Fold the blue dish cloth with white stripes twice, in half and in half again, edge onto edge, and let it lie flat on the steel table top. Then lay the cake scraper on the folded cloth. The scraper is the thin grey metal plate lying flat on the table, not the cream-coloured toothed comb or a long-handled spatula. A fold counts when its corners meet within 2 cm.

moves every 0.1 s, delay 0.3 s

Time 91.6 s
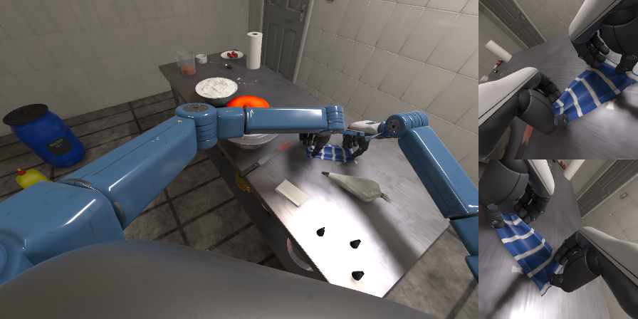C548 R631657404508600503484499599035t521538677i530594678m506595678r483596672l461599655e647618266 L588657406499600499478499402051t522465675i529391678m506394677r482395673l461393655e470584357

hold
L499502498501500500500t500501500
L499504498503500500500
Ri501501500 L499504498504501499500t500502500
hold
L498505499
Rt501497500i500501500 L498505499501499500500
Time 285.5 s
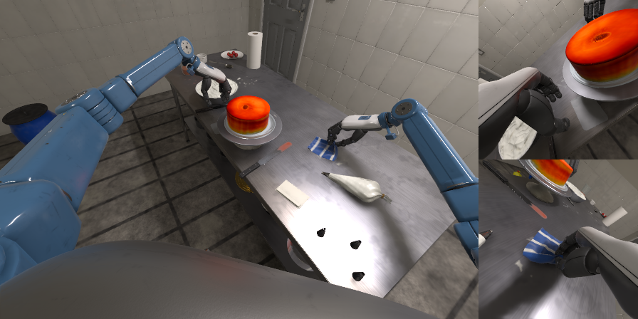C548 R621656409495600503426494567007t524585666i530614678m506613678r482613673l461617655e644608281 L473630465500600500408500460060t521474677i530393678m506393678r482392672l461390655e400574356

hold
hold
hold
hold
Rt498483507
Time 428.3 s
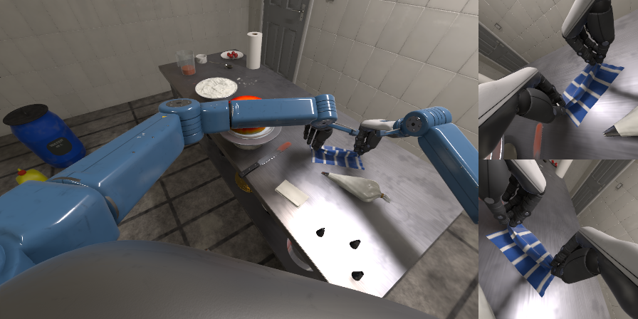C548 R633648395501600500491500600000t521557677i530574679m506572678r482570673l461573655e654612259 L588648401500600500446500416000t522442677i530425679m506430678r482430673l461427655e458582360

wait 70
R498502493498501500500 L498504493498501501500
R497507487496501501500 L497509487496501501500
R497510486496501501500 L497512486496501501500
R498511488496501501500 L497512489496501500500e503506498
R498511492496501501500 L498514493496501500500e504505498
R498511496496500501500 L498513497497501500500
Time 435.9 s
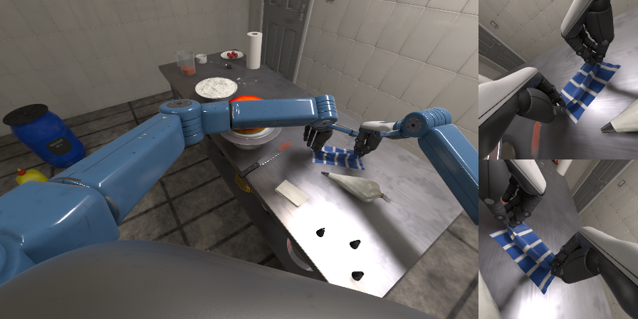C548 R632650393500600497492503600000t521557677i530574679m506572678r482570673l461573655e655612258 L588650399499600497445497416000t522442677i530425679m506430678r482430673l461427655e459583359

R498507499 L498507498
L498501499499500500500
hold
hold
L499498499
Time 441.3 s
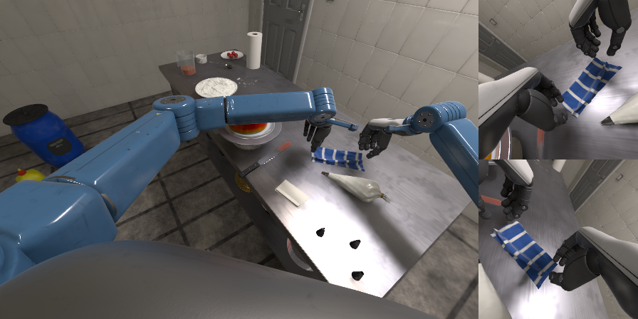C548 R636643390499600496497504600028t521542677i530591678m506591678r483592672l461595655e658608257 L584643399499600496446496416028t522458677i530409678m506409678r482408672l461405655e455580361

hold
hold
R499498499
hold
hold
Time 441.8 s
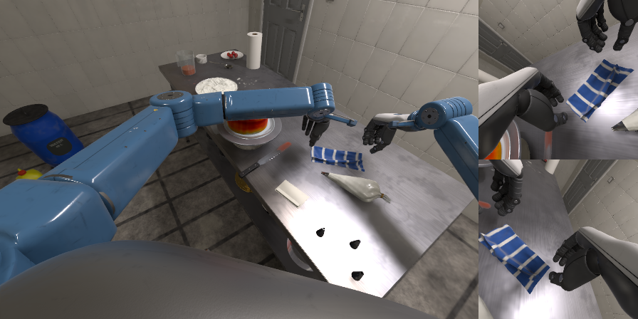C548 R640639393500600500500500600028t521542677i530591678m506591678r483592672l461595655e658607258 L583640403499600500447500415028t522458677i530409678m506409678r482408672l461405655e454577362

R495507501499499500500t500504500i500498500m500496500r500497500l500497500 L505506497499503500500t500496500i500504500m500504500r500503500l500504500
R492515503t500505500i500496500m500495500r500495500l500495500 L512514496498505500500t500495500i500505500m500506500r500504500l500506500
R489522504498498500500t500505500m500495500l500495500 L517521496498507501500t500495500i500505500m500506500r500504500l500506500
R490523504498498500500t500504500i500496500m500496500r500495500l500496500 L518522497498507501500t500496500i500504500m500504500r500504500
R491522503498499500500t499500500i500499501m500499500 L515521496499506500500t500493498i500504499m500502499r500504500
R494519502t500506498i500497499m500498499 L510520496500504499500t499500500i500501500m500501500r500500501
R495516501500500500500t500501500i500499500m500499500 L504517497t500499500i500501500m500501500r500501500e509509496
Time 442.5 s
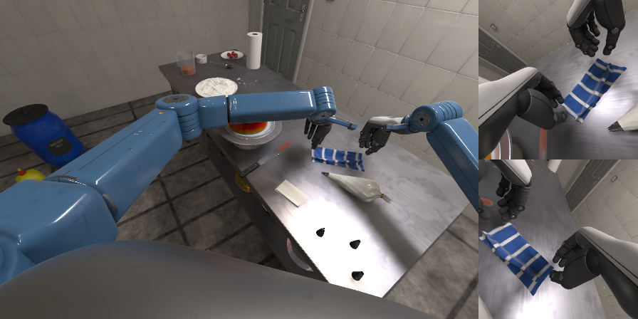C548 R638645395500600498498502600019t522547677i530587678m506586678r483588672l461590655e656609259 L587645402498600498442497419018t522454677i530414678m506414678r482412672l461411655e458580360

R495513500t500503500i500498500m500499500r500498500l500497500 L502515498t501493498i500504499m500503499r500501500e507506497
R498507499t501508498i500495499m500498499r500495500l500495500 L500508499t500501500i500501500m500500499e505504498
Rt500499500i500499500m499500500r500501500l500501500 Lt499503501i500498500m500499500e504505498
Rm500501500r500502500
R498498499l500503500 Lt500501501
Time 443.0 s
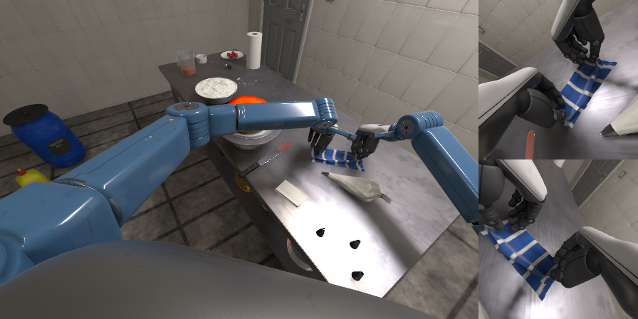C548 R634656396500600496497504600012t521550676i530584678m506584678r483584673l461587655e653613260 L593656401497600497437496422009t522448676i530418678m506417678r482415673l461412655e463584358

Rt500498501
hold
hold
hold
hold
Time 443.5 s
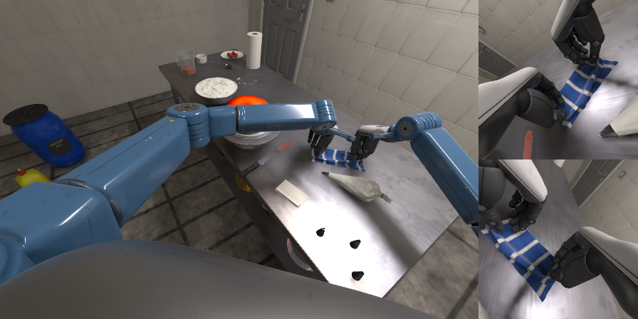C548 R634656396500600496497504600013t521549677i530583678m506584678r483584673l461587655e653613260 L593657401498600497437496422013t521451677i530416678m506417678r482415673l461412655e463585358

R498499499 L499499499
L499500499
R499500499
R499500499 L498501499
R499500499
R499500499m500500501
Li500500501
hold
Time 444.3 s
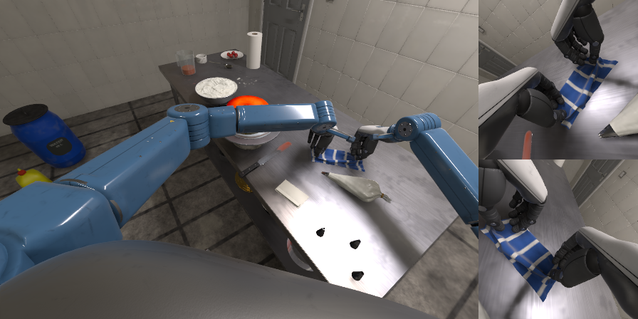C548 R634657396500600496497504600013t521549677i530583678m506584677r483584673l461587655e653613260 L593657401498600497437496422013t521451677i530416678m506417678r482415673l461412655e463585358

hold
R499500498t500497500i501505501m500504501r500504500l500503500 Lt500503500i500496500m500496500r500497500l500497500
R499500497t500493500i501509501m500509501r500507500l500506500 L498500498t500507500i500491500m500493500r500494500l500494500
R499500496t500490500i500514500m500514500r500510500l500509500 L497500496t500510500i499487500m500490500r500491500l500491500
R499500496t500489500i500516499m500517500r500510500l500510500 L496500496t500511500i499483500m500489501r500490500l500490500
R499500496t500489500i500518499m499518500r500510500l500511500 L497500497t500513500i500482500m500488501r500489500l500490500
R499500496t500488500i500517499m499517500r500510500l500511500 L497500497t500515499i500481499m500486500r500489500l500490500
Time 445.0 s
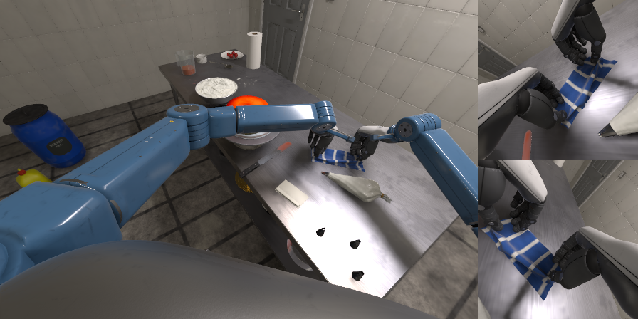C548 R634657395500600496497504600023t521544677i530588678m506588678r483590673l461592655e653613260 L593657401498600497437496422022t521455677i530412678m506411677r482411673l461408655e463585358

R498500496t500485500i499517499m500517499r500510500l500510500 L497500497t500518500i500482499m500483500r500489500l500489500
R498500496t500482499i499516499m500517499r500511500l500510500 L496500497t500514500i500484499m500482500r500490500l500489500
R499500496t500486499i500514499m500515499r500511500l500510500 L496500497t500509500i500486499m500482499r500490500l501490500
R499499496t500493500i500510500m500512500r500509500l501509500 L496500496t500505500i501497501m500485499r500492500l500492500
R499499496t500499501i500502501m501506501 L497500497i501505502m500490500r500495500
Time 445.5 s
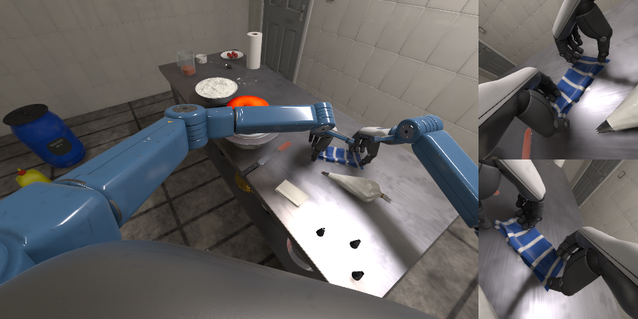C548 R634657394500600496497504600069t521525677i529616676m505615676r482607673l460610655e654614258 L591657399498600497437497422068t521477676i529384677m506391677r482392673l460390655e462586358

R499500496i500492502m501501502 L497500497i500508501m500496501
R499500496i500490502m500497502 L496500497i500507501m500500501
R499501496i500492501m500495502 L496500497i500505500m500503501
R499501496i500495500m500493501 L496500497m500505501
R499501495m500493501 L497501496i500502500m500506501
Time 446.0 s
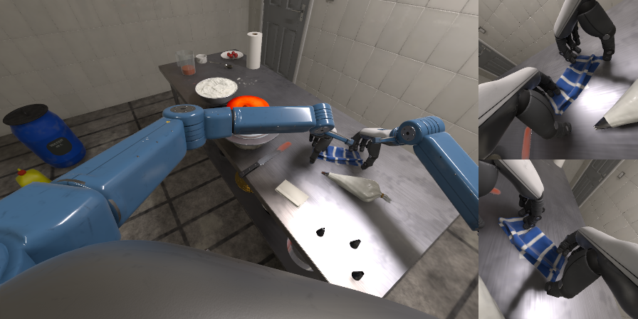C548 R634657392500600497497503600088t521516677i530622677m506628677r482617673l461621655e654614256 L590657398498600497437497422086t521484676i530381678m506373677r482383673l460380655e460586359

R499501495m500494501 L497501496m500506501
R499501495m500495501 L496500496m500505501
R499500496 L496500497m500504501
R499500496i500501500m500498500 L496501497i500499500m500503500
R499501496 L496501496i500498500m500502500
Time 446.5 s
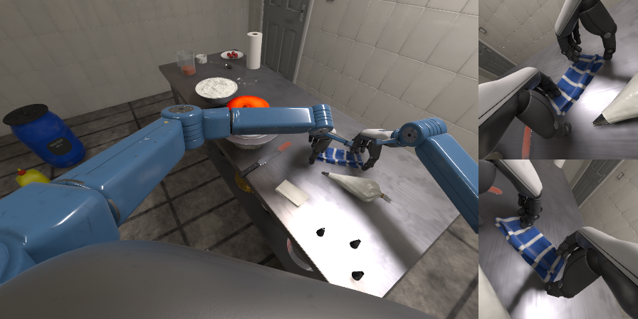C548 R635656390500600497497503600079t521516677i530616678m506618678r482617673l461621655e655614255 L589657397498600498437497422080t521484676i530385678m506381678r482383673l460380655e459586359

R499500495m500499500 L496500496
R499500495 L496500496m500501501
R499500496
R499500497 L497501497
hold
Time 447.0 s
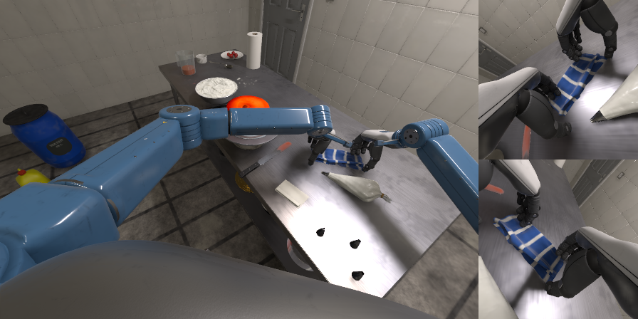C548 R635656388500600497497503600078t521516677i530616678m506616678r482617673l461621655e656613253 L588657395498600498437497422079t521484676i530384678m506384678r482383673l460380655e457587359

R500500498m500501500 Lm500499500
hold
hold
hold
R499492500 L498492499
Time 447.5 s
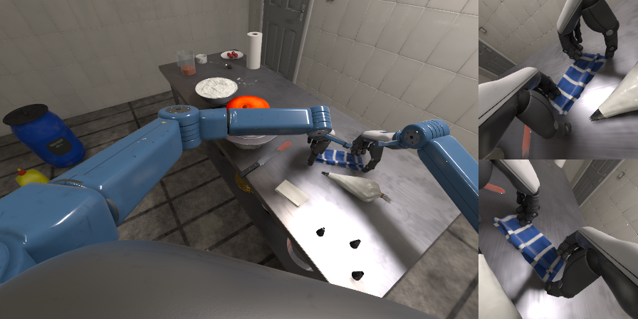C548 R635656388500600497497503600079t521516677i530616678m506616678r482617673l461621655e656613252 L588657395498600498437497422079t521484676i530383678m506384678r482383673l460380655e457587359

R499483500 L498483500m500499500
R501476501 L498476502
R504474502 L496475504500499500500
R508475506501499500500 L494475509500498499500
R511478508502499500500 L492477513501497499500e498488503
R512481509 L491481514501496499500e498488503
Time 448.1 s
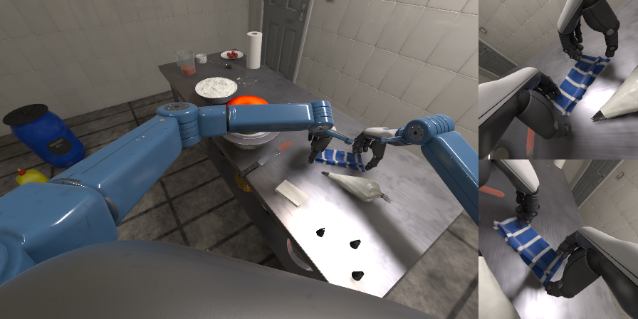C548 R635651388500600496497504600079t521516677i530616678m506617678r482617673l461621655e657611253 L587652395498600497437496422080t521484676i530383678m506383678r482383673l460380655e456584359

R511484507502500500500 L492484512501497499500
R506490504 L494491507
hold
hold
hold
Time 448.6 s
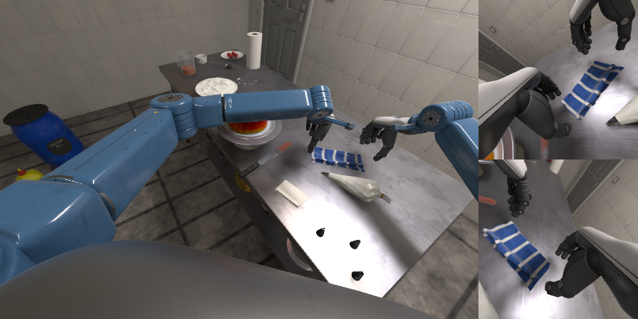C548 R640641392500600498496502600079t521516677i530616678m506617678r482617673l461621655e658607256 L584642401500600498441499419080t521484676i530383678m506383678r482383673l460380655e453579361

R493506499501503499500t500503500i500496500m500497500r500497500l500497500
R486513499501506499500t500507500i500493500m500493500r500493500l500493500
R481519498501508500500t500510500i500490500m500490500r500490500l500491500
R481519499501508500500t500511500i500490500m500490500r500489500l500491500
R484521499500506499500t500510500i500490500m500490500r500490500l500490500
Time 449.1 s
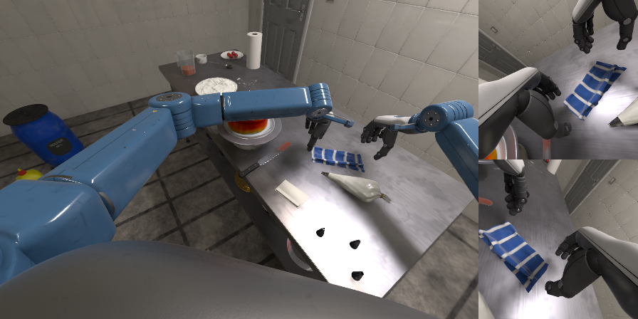C548 R640642392500600500499500600075t521518677i530614678m506615678r482616673l461618655e658608256 L584641402500600499441499419080t521484676i530383678m506383678r482383673l460380655e453579361

R488520500500504499500t500510500i500490500m500490500r500490500l500490500
R493518499t500510500i500490500m500489500r500490500l500490500
R497514499t500510500i500490500m500490500r500494500l500490500
R498507499t500504500i500495500m500495500r500495500l500495500
Rt500504500i500497500m500497500r500496500l500496500
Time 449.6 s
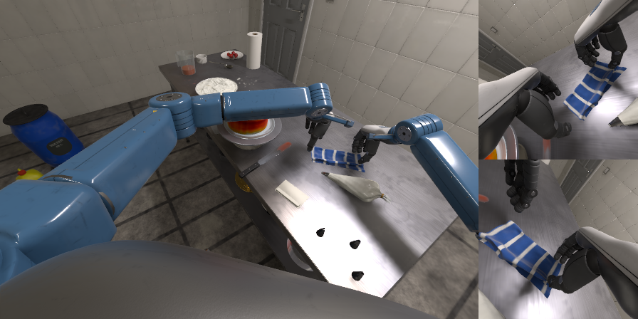C548 R633653392501600500510500599042t521534677i530597678m506598678r482598673l461602655e654615255 L584641402500600499441499419080t521484676i530383678m506383678r482383673l460380655e453579361

Rt501512497i500494499m500497499r500493500l500495500
Rt502525492i500487496m500493497r500493500l500493500
Rt502523492i500487496m500493497r500494500l500494500
Rt499489503i500506502m500502501r500503500l500503500
R499499499
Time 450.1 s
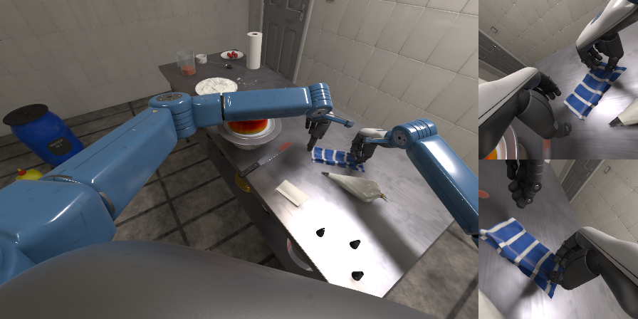C548 R632656392501600500510500599017t522549675i530586677m506588677r482588673l461591655e653616255 L584641402500600499441499419080t521484676i530383678m506383678r482383673l460380655e453579361

Rm500505502
hold
hold
hold
hold
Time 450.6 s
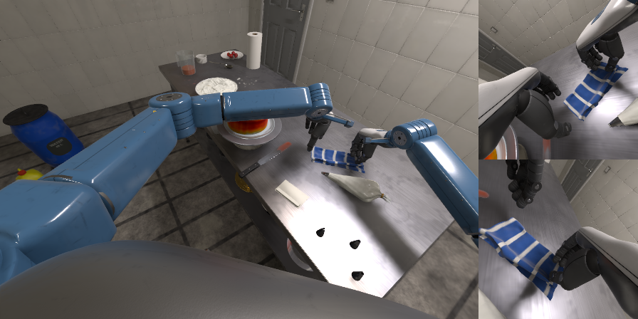C548 R632657392501600500510500600024t521544676i530589678m506589678r482590673l461593655e653616255 L584641402500600499441499419080t521484676i530383678m506383678r482383673l460380655e453579361

hold
R499499499
R499501499
R499502499
hold
R499502499
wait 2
Rt500497501i501504500m500503501r500503500l500503500
R498501497t500493500i501508499m500508500r500506500l500506500
R498501496t500488500i500513499m500512500r500509500l500509500
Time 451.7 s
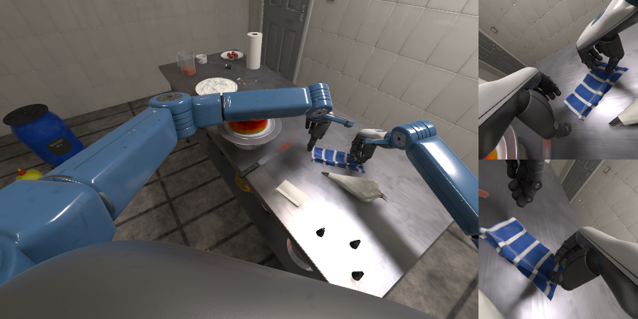C548 R632657392501600501510499599024t521544676i530589678m506589678r482590673l461593655e653617255 L584641402500600499441499419080t521484676i530383678m506383678r482383673l460380655e453579362

R499501496t500483500i500516500m500516500r500510500l500510500
R499501496t500479500i500517500m500518501r500511500l500510500
R499501495t501479499i500511500r500511500l500510500
R499501495t501480499i500506500m500506500r500510500l500510500
R499501495t501482499i500505501m500505500r500510500l500509500
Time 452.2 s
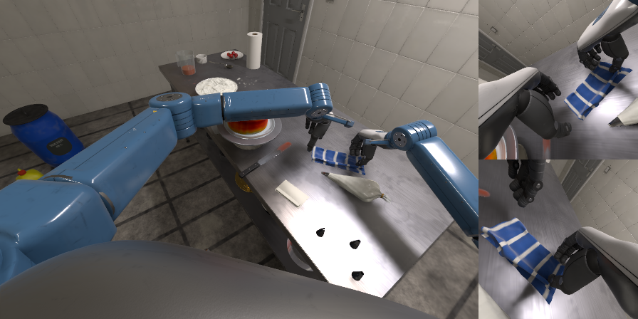C548 R632657391501600501510499600052t521531676i530605677m506605678r482601673l461604655e653617254 L584641402500600499441499419080t521484676i530383678m506383678r482383673l460380655e453579361

R499501495t500488500m500505500l500507500
R499501495t500494500
R499502496t500500501
R498502496t500504501i499500500m500499500
R498502495t500506501m500499500
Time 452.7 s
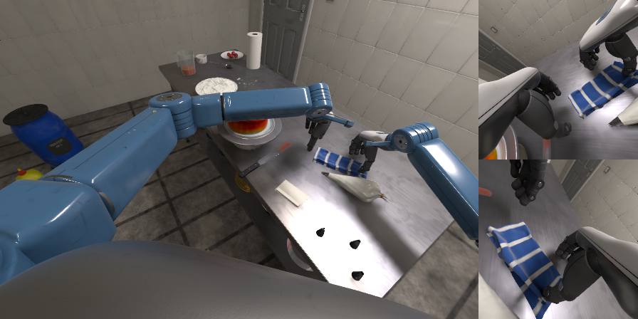C548 R632657390501600501510499600091t522504675i530616678m506617678r482617673l461619655e654617252 L584641402500600499441499419080t521484676i530383678m506383678r482383673l460380655e453579362

R499502495t500507501
R499502495t500507501i500499500
R499502495t500507500
R499502496t500506500i500499500
R499502496t500506500
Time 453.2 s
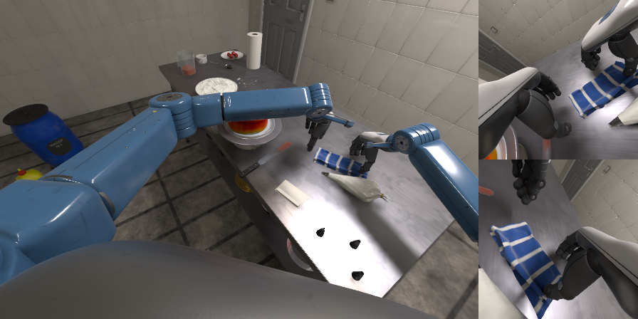C548 R632657388501600500510500599086t522510676i529618678m506617678r482617673l461620655e655617251 L584641402500600499441499419080t521484676i530383678m506383678r482383673l460380655e453579362

R498502495
R498502495
R499502496t500503500
hold
R499502498t500500501
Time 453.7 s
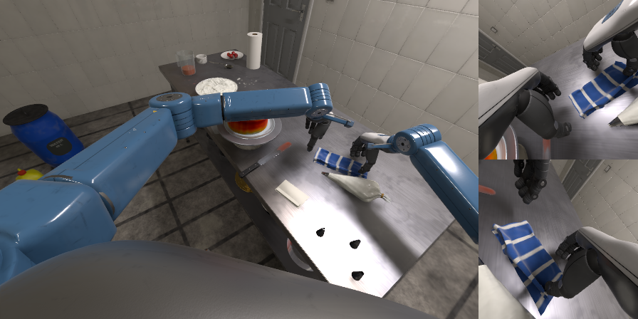C548 R632657386501600500510500599078t521517676i529617678m506617678r482617673l461620655e655616250 L584641402500600499441499419080t521484676i530383678m506383678r482383673l460380655e453579362

hold
Rt500499500
hold
Rt500498500
R499496499t500502500i500497500m500497500r500497500l500499500
R499489499t500506500i500494500m500494500r500494500l500495500
R500482499t500509500i500491500m500491500r500491500l500492500
R502477500501499500500t500511500i500490500m500490500r500490500l500490500
R506474502500497500500t500510500i500490500m500490500r500489500l500490500
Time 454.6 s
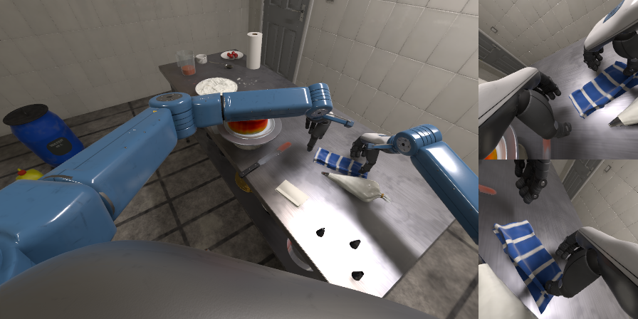C548 R632657386501600500510500599076t521519677i529616678m506616678r482616673l461620655e655616249 L584641402500600499441499419080t521484676i530383678m506383678r482383673l460380655e453579362

R512475506500495500500t500508500i500494500m500495500r500494500l500490500
R516479508500494501500t500502500i500494500m500495500r500495500l500496500
R517482508500494501500t500498500i500499500m500499500r500497500l500497500
R513486505500496500500t500505499i500496499m500498500
R506491502501498500500t500501500i500499500l500499500
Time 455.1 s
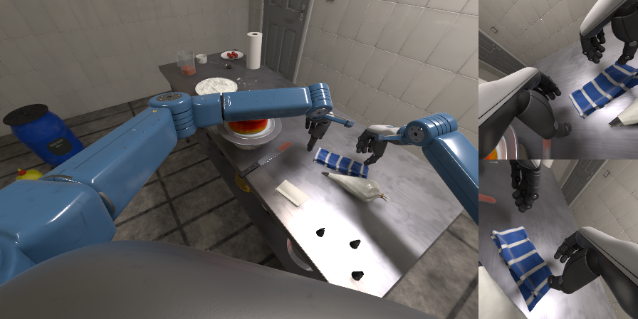C548 R635646387501600500506499600047t522533677i529601678m506602678r482601673l461604655e658612251 L584641402500600499441499419080t521484676i530383678m506383678r482383673l460380655e453579362

Rt500501500l500499500
Rt500508498i500495499m500497499
Rt500501500i500499500m500498500
Rm500501500 L497495500t500497500i500503500m500503500r500503500l500501500
Rt500496501i500503501r500501500l501501500 L492485503t500495500i500505500m500505500r500505500l500505500
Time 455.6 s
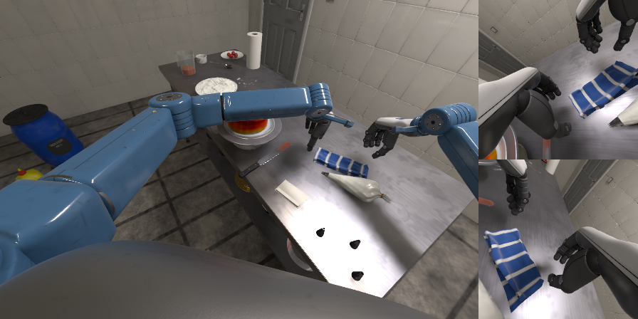C548 R640641389500600501499499600042t522535677i529598678m506599678r482598673l460601656e659608253 L584641402500600499441499419080t521484676i530383678m506383678r482383673l460380655e453579361

Rt500497500i500502500 L486472507t500495500i500505500m500505500r500505500l500508500
Rt500497500i500502500r500502500l500502500 L480460510t500495500i500505500m500505500r500505500l500503500
R497498499500499500500 L476454512t500496500i500505500m500505500r500505500l500503500e484478505
R495499500500496499500 L475450513t500496500l500503500e485474505
R493499501500492499500 L475449513t500499500i500501500m500501500e486475504
